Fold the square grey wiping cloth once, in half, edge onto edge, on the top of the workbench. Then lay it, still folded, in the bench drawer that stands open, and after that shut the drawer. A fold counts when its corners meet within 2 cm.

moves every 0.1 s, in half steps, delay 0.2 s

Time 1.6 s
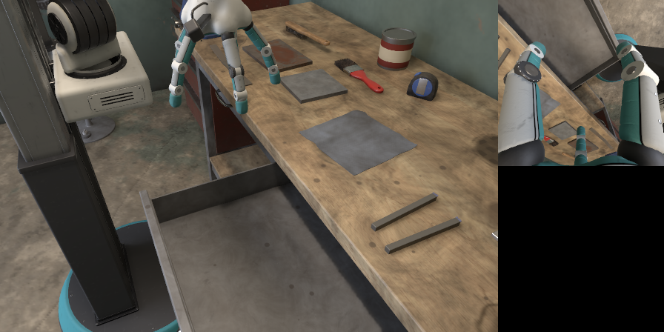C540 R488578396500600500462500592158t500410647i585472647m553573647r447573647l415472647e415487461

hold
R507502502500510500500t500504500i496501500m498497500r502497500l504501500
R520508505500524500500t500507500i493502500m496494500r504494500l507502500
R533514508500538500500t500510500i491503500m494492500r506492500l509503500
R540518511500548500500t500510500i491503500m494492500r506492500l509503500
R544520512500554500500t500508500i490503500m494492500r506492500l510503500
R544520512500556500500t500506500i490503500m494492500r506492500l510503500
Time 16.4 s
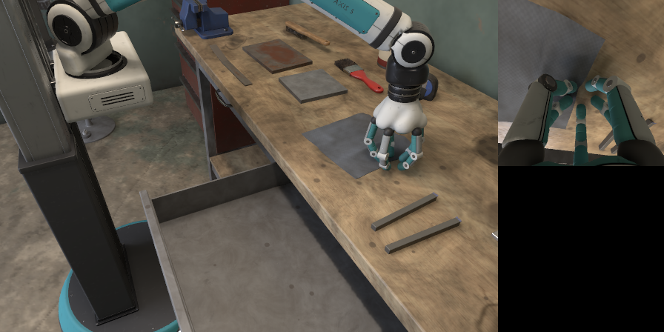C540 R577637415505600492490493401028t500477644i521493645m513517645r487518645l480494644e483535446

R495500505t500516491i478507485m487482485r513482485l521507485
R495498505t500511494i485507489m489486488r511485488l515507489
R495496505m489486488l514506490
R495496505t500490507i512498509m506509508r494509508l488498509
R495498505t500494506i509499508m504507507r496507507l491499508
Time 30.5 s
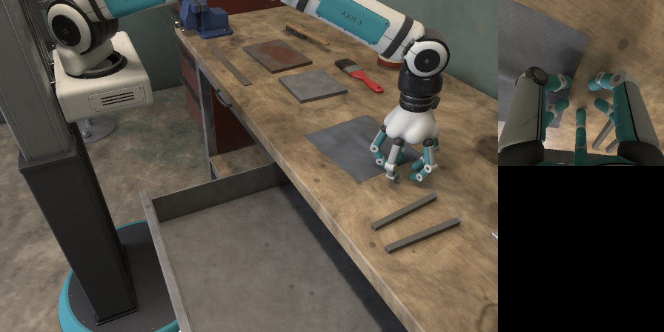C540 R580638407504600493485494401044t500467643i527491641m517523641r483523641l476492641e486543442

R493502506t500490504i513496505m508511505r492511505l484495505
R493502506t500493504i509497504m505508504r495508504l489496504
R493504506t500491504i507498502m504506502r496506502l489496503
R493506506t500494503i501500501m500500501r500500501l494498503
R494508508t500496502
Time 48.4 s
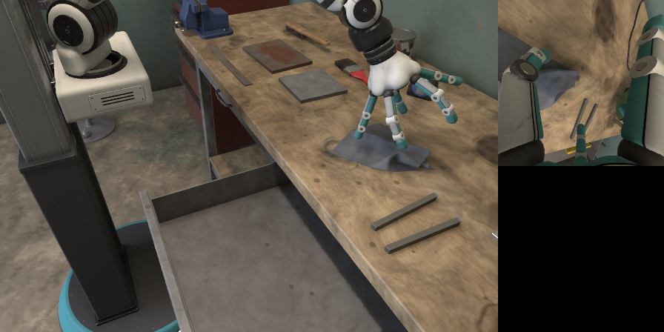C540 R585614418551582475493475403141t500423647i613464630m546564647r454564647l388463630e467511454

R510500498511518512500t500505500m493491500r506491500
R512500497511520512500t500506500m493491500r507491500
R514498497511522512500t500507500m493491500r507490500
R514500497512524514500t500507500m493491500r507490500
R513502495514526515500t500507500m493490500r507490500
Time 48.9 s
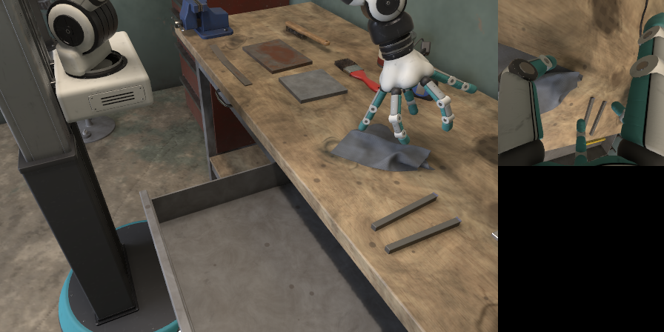C540 R588615418537590475478483404113t500432647i613463629m536551646r463551647l388463630e473518454

R513502495514526515500t500508500m493490500r507491500
R513500495512524514500t500508500m493490500r507491500
R514502497512522514500t500508500m493491500r507491500
R512502497511522512500t500509500m493491500r507490500
R512502497511520512500t500510500m493490500r507490500
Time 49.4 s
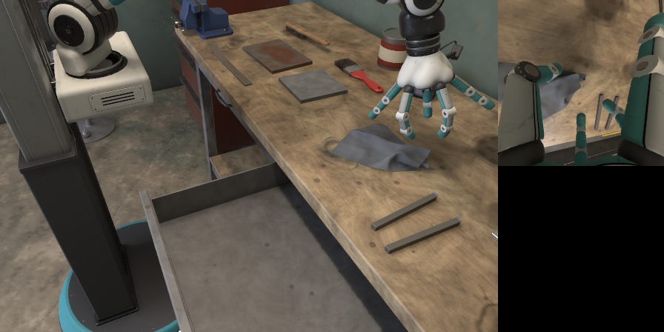C540 R591616417521596479459489409085t500443647i613463629m527538647r473538647l388463630e481529452

R510502498511518510500t500511500m493490500r507490500
R508504498508516508500t500511500m494491500r506491500
R504504499506512507500t500511500m497496500r503495500
R502504500503508505500t500511500m498496500r502496500
R500502500502504501500t500511500m499498500
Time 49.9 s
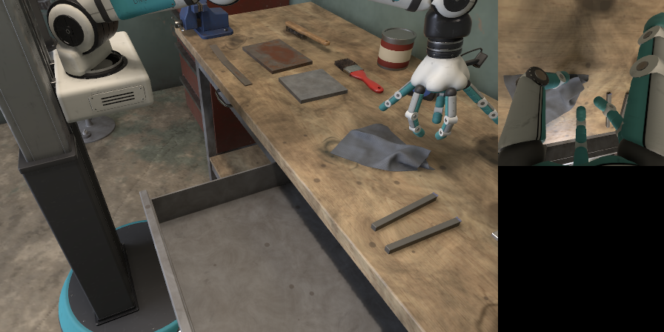C540 R594617416507599486445493417049t500461647i613463629m517524647r483524647l388463630e491552448

R496504501t500506500
R494502501t500502499r501499499
R496502501t500503500r501500500
R498504500
R496504501t500502500
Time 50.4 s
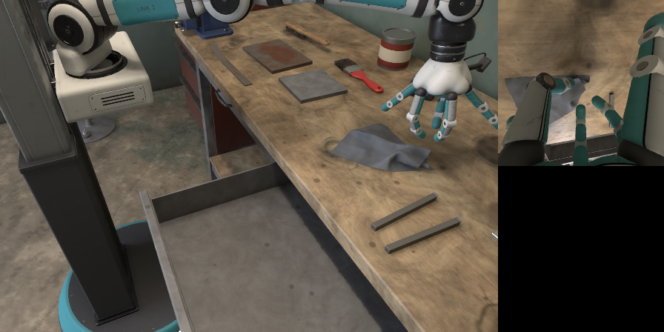C540 R595619416506599487443493418040t500471647i613463629m516522647r484521646l388463630e492556448

R496502501
R497500503
R497504503
R496504501
R496502501
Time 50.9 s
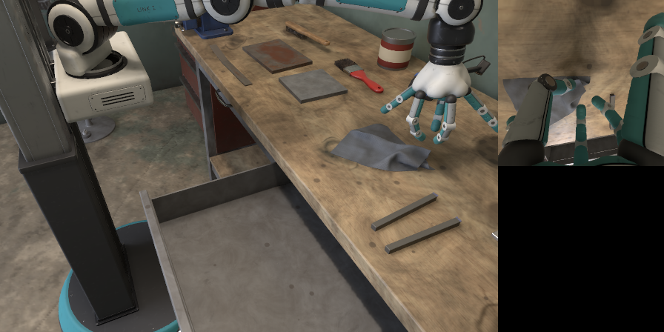C540 R595620416506599487443493418038t500473647i613463629m516522647r484522647l388463630e492557448

R496500501
R496502501
R496502501
R496502501
R496502501
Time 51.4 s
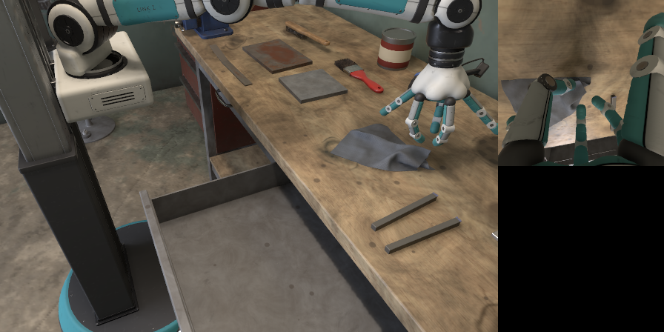C540 R595622416506599487443493418038t500473647i613463629m516522647r484522647l388463630e492556448

hold
R498500500
hold
R497500503
R497498503
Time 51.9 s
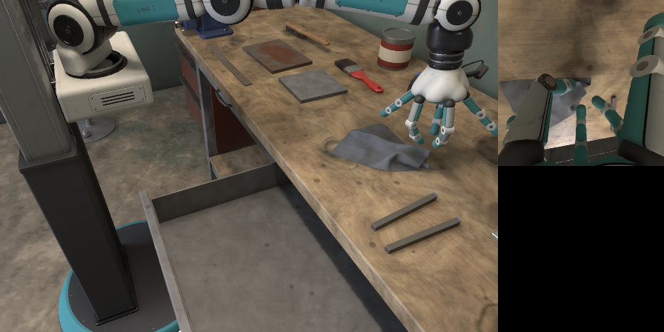C540 R595623416506599487443493418038t500473647i613463629m516522647r484522647l388463630e492557448

R496500501
hold
hold
hold
hold
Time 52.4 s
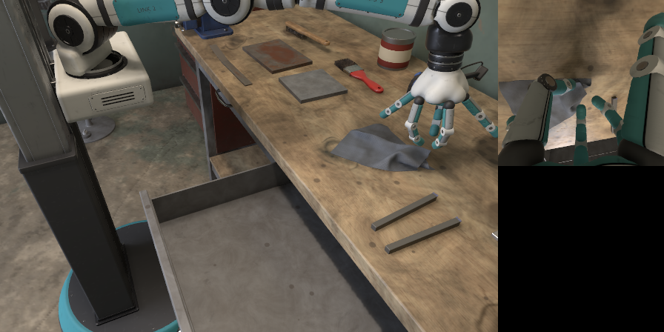C540 R595623416506599487443493418038t500473647i613463629m516522647r484522647l388463630e492557448

hold
hold
R494496501
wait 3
R497520503
R495538503
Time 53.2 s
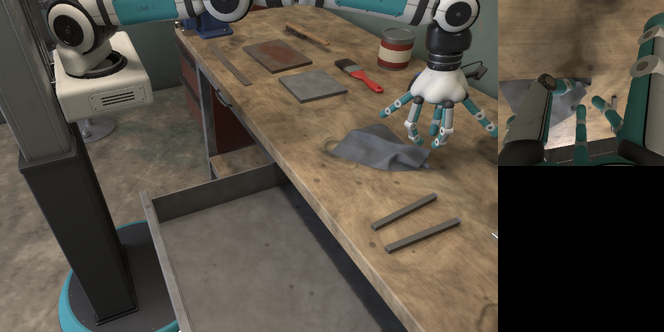C540 R594623416506599487443493418038t500473647i613463629m516522647r484522647l388463630e491556448

R495544503
R494534501
R494528501
R496522501
R498514500
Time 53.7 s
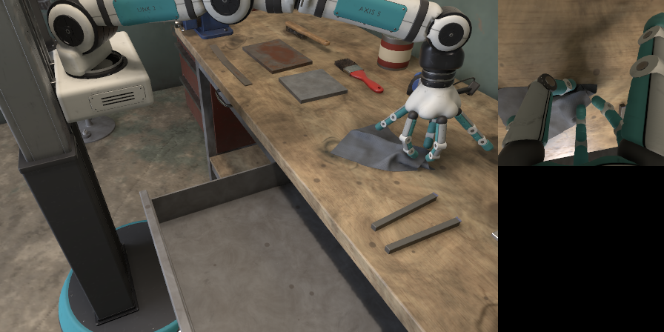C540 R594633416506599487443493418038t500473647i613463629m516522647r484522647l388463630e492557448

hold
hold
Rt500502500m499498500r501498500
R497496503t500503499m498498499r502497499
Rt500507497i498501502m496494497r504494497l502501502
R497498503t500501499i500501500m499499499r501499499l500500499
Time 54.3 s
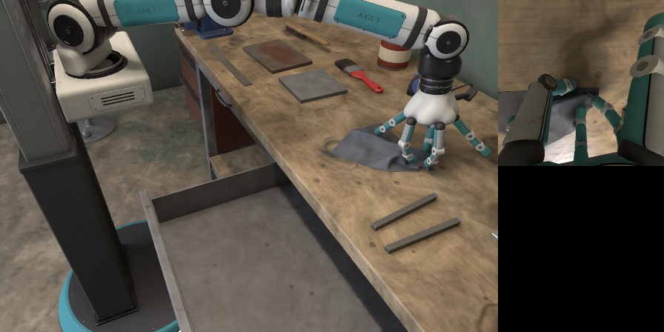C540 R594635416506599487443493418035t500474646i613463629m515521647r485521647l388463630e492558448

Rt500504499i499501501m498497499r502497499l501500501
Rt500497502i501499499m501502502r499501502l498500498
R496496501t500499501i501499499r499502501
Rt500503499i499500501m498497499r502497499l501500501
Rt500500501i500500499m500499500r500499500l499499499
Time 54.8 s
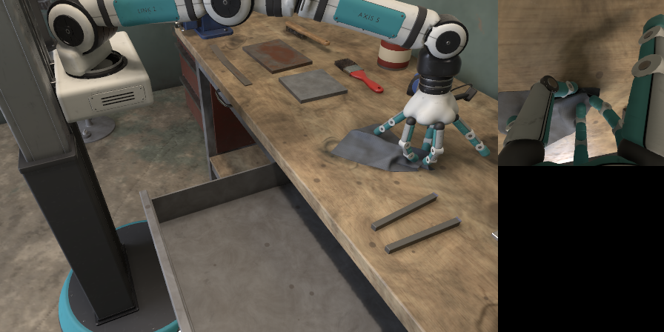C540 R594635417506599487443493418031t500476646i613463629m514519646r487519646l388464630e492557448

Rt500501499i500500499m499498499r501499499l498499498
Rt500505498i498501502m497496498r503496498l501500501
R497498503t500502501i502499498m499499501r501499501l499500499
Rt500501500i503499497m499500500r500499500
Rt500505498i501500499m497496498r503496498l501501501
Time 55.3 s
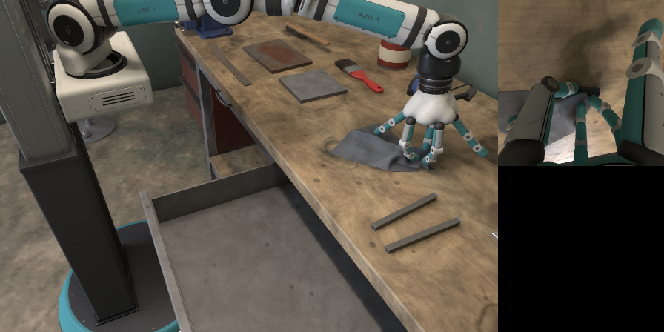C540 R594635417506599487443493418022t500481645i609464633m511515645r489515645l389464631e492557448

R496496501t500513493i497501502m493490494r507490494l504501504
Rt500513493i495502504m493490494r507490494l507502505
R495498503t500508496i495502504l507502505
Ri497501502l506502505
Ri499500501l506502504
